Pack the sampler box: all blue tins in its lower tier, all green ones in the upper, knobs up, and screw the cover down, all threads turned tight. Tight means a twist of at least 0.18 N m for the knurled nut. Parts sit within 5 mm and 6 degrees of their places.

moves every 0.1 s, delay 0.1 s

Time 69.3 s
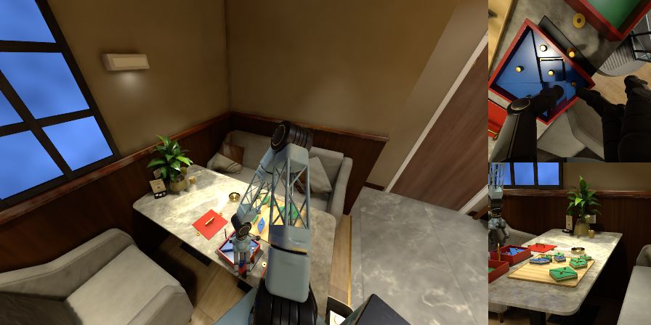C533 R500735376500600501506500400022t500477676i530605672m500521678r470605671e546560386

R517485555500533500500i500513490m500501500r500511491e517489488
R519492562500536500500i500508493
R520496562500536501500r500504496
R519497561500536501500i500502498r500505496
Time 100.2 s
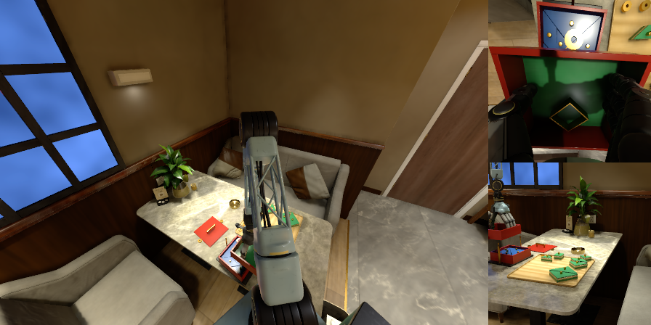C533 R510731385500600500557500582132t500426678i530581679m500581679r470581679e512546376

R462515521501502500500t500464484i500521491r500521491
R476524513t500463483m500521491
R488525507500501500500t500462483i500521491m500522491r500521491
R497518502t500461483i500521491
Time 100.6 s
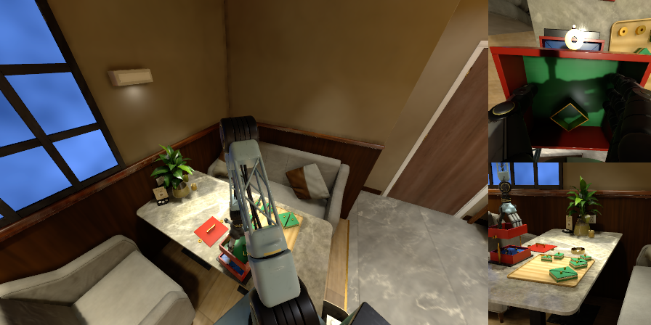C533 R494736394501600500560500580131t500427678i530582679m500581679r470582679e498552377

R500510500t500459483r500521491
R500504500t500459482i500522490r500522490
R500502500m500522490
R501501500t500459481
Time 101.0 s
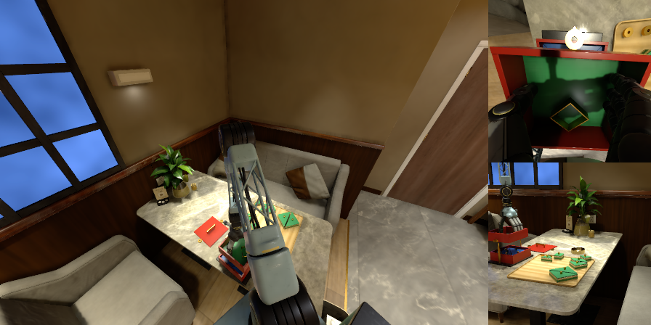C533 R493742394500600500561500580131t500428678i530582679m500582679r470582679e496558381

Ri500523490
Rt500456482m500523490r500523490
hold
Rt500454481i500524489m500524489r500524489
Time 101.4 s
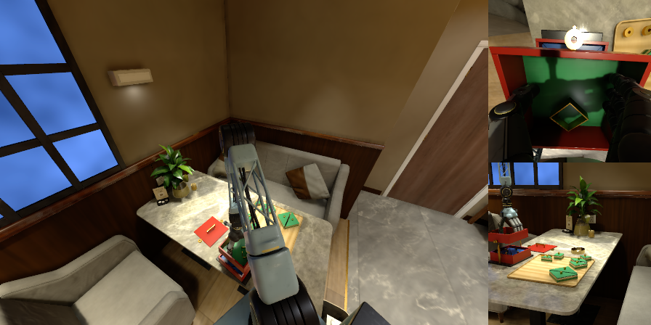C533 R493743394500600500561500580130t500428679i530581679m500581679r470581679e497558382

R496499503i500524489r500524489
R491500507500499501500i500525489m500524489
R490502507r500525489
R493504505m500525489
R496504503t500459480
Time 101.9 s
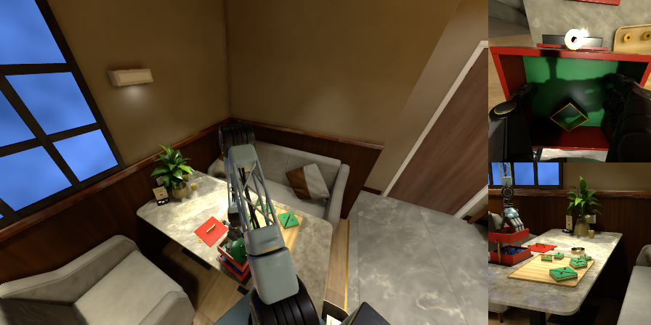C533 R491743396499600500560501580132t500426679i530582679m500581679r470581679e496559382

R498503501i500525488m500525488r500525488
R500502500i500525488m500525488r500525488
R500501500
R500501500i500526488m500526488r500526488
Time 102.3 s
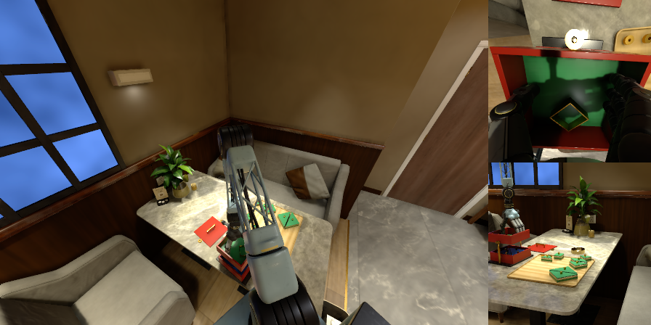C533 R489745397499600500560501580128t500431678i530582679m500582679r470582679e495561383

R500501500t500454481
Rt500453481i500527488
R501500501t500454480r500527487
Ri500527487m500527487
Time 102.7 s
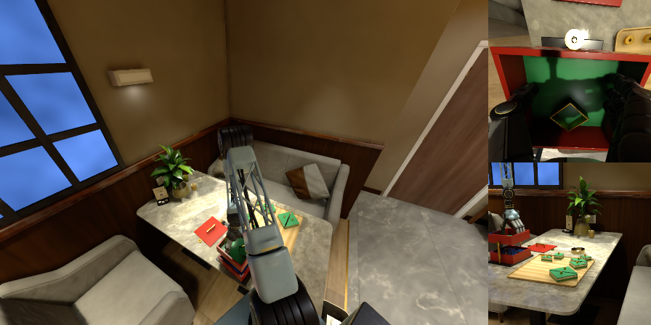C533 R489746397499600500560501580130t500428679i530582679m500582679r470582679e495562384

R501500499
hold
R499500498
Rr500527487
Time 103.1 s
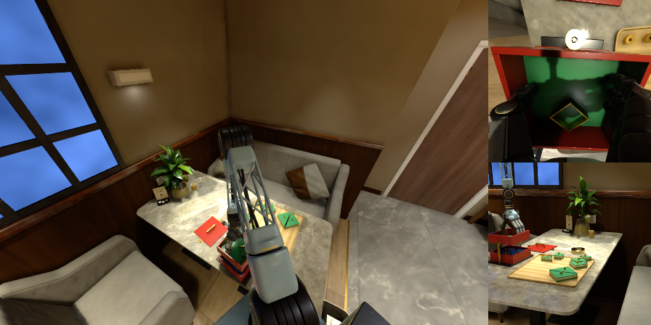C533 R490746397499600500560501580131t500428679i530583679m500582679r470582679e495562384

R498500500
R499500501t500456480
R501501501
Rm500527487
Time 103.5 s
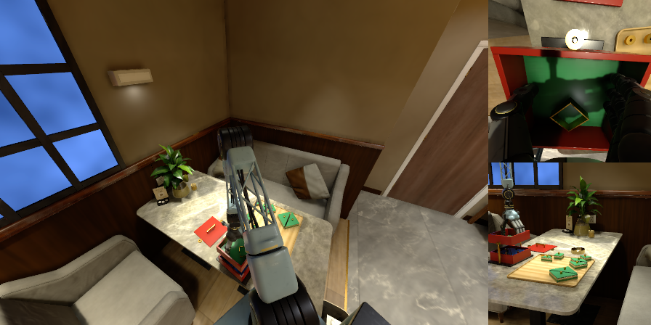C533 R489747397499600500560501580131t500428679i530583679m500583679r470583679e495562384

hold
Rt500458480
hold
Rt500458480
R500501500i500525487m500525487
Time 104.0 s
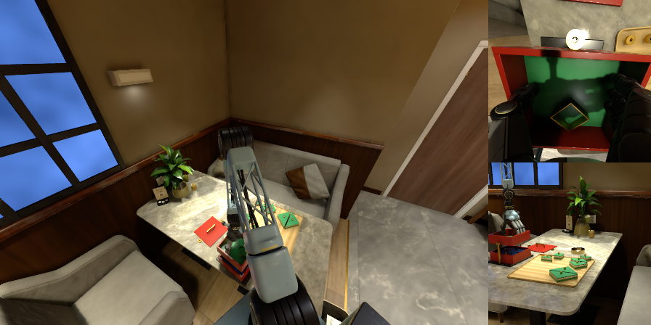C533 R490747398499600500560501580130t500430679i530584678m500584678r470583678e495563384

R500505500
R500509500i500525488
R500511500t500453481i500525488m500526488
R500514500
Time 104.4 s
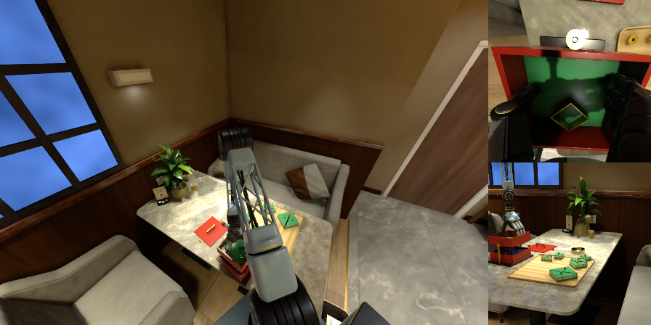C533 R490750397499600500560501580127t500432679i530583678m500583678r470583678e495565386

R499518500t500453480
R499522501r500525488
R500522500t500457480
R500517500
